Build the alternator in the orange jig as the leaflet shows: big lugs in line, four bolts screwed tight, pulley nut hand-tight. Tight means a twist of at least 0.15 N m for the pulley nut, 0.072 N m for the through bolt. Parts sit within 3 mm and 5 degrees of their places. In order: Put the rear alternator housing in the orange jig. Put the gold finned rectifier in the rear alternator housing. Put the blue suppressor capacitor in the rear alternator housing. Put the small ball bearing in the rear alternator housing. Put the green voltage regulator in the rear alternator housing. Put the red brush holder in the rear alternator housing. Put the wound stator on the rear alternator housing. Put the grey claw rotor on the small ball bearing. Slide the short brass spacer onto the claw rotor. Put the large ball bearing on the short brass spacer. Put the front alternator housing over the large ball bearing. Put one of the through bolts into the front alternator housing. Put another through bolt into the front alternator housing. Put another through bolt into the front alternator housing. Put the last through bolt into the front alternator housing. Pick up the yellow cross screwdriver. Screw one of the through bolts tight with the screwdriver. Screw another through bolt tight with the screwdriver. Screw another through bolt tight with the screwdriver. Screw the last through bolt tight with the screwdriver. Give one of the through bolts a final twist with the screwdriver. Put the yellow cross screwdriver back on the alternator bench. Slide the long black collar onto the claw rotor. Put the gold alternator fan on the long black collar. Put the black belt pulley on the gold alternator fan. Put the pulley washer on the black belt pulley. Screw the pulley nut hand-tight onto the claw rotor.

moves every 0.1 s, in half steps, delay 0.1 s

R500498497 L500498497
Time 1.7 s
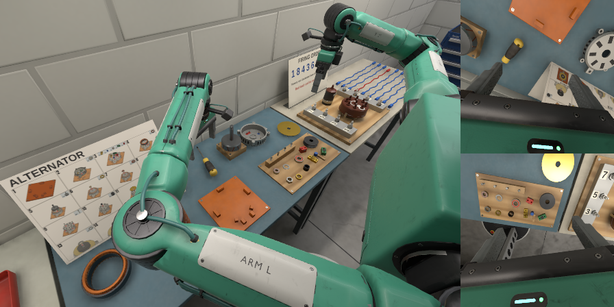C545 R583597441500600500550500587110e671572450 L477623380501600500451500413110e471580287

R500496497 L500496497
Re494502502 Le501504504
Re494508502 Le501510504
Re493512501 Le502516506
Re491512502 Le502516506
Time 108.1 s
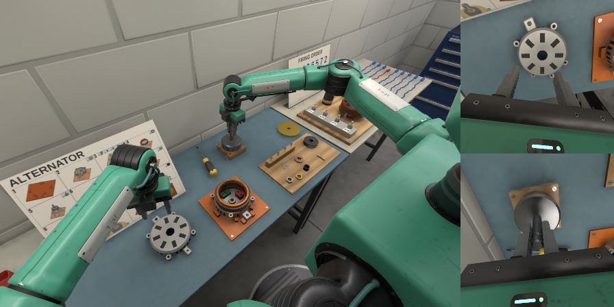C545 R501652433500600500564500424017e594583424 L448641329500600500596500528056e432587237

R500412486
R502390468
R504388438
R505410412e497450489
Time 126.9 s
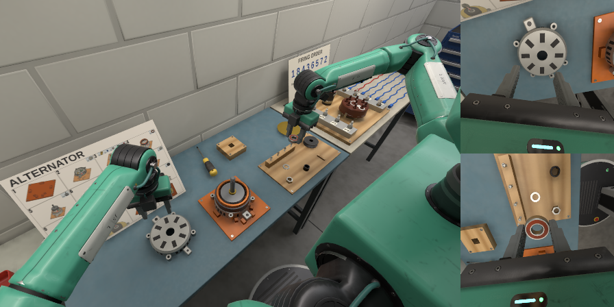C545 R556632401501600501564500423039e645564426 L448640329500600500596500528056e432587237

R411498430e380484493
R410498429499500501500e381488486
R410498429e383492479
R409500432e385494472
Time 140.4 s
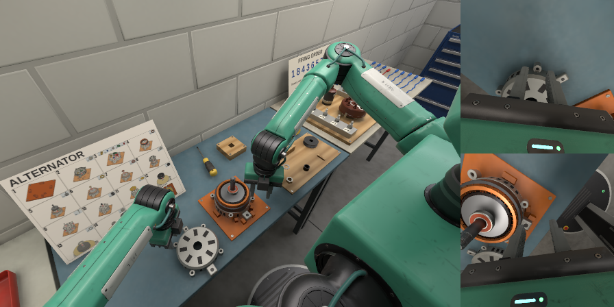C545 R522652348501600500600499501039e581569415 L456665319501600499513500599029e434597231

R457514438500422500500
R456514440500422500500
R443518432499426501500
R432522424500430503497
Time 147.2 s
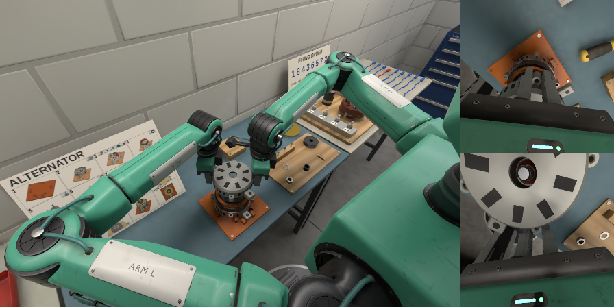C545 R521644358500600500508500600016e590578421 L483644361500600500508500600016e432589284

R501542499 L504542499
R503542497 L504542499
R501540499 L504540499
R501530499 L504530499
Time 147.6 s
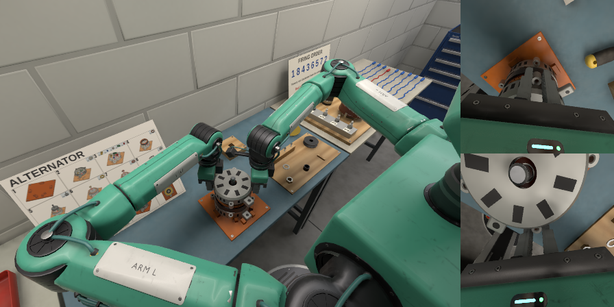C545 R521653358500600500508500600016e589582422 L483653361500600500508500600016e432593284

R501518499500500500500 L504518499
R501512499 L504510499
R501510499 L504508499
R501508499e500500500 L504506499
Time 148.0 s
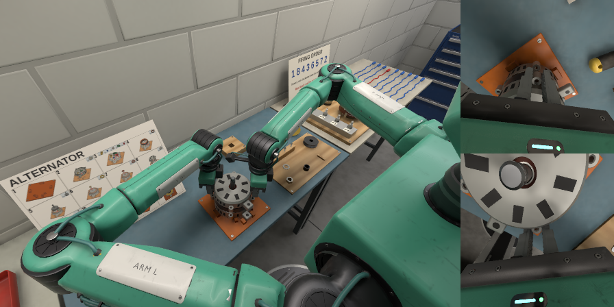C545 R521658358500600500508500600016e588585422 L483657361500600500508500600016e432595284

R501510499 L504510499e501502504
R501512499 L504512499
R500512500 L504512499
L504512499
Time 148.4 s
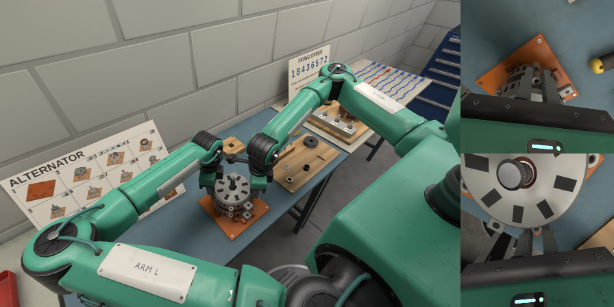C545 R521659358500600500509500600016e588585421 L483658361500600500508500600016e432595284

hold
hold
R501510501499500499510 L504510499499502499510
R501510501499500499508 L504510499499502499508
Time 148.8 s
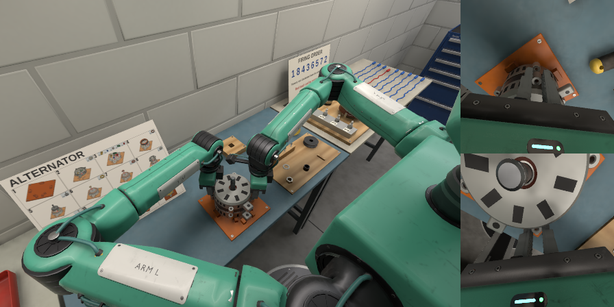C545 R521659358500600500509500600022e588586421 L483659361500600500509500600026e432596285

R501508499
hold
R509480497 L500480497
R514452497 L493456498
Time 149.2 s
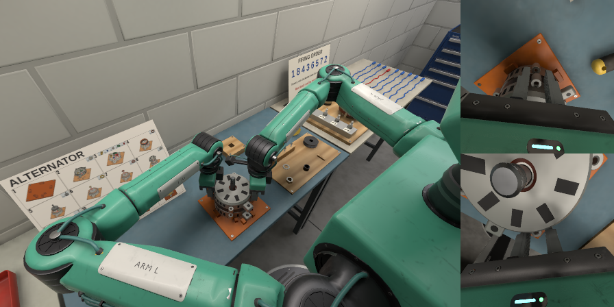C545 R521661358500600500509500600024e587586421 L483660361500600500509500600024e432596285

R522440517 L482434493501494501500
R531448553501500501500 L469422477501484501500
R539466584 L454424458500480500500
R545488601 L440432444500482500500
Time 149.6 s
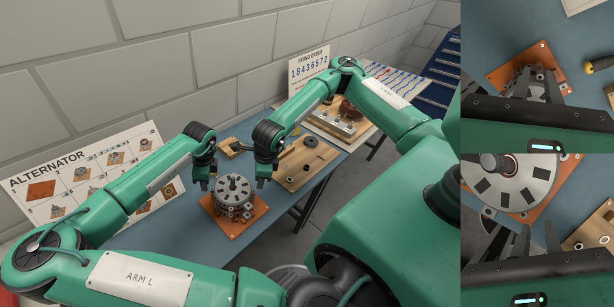C545 R527649368499600500509500600024e600580426 L476644356500600501500499600024e431590276

R546502611 L432442432500484500500e492478408
R546510614 L428448428500486500500e496482404
R544512610 L428450428500486500500e502486407
R544518607 L428452428497486500500
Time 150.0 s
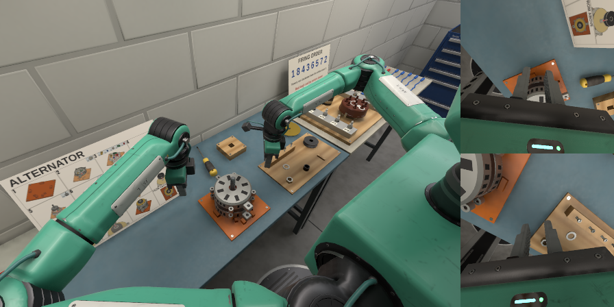C545 R536651392500600500508500600024e621582431 L461633342500600501488499599024e430586254

R539518593501500499497 L426452429499486501500
R528520564 L428458431499486501500
R515516536 L438470438500484500500
R507508513 L456486454500482500500
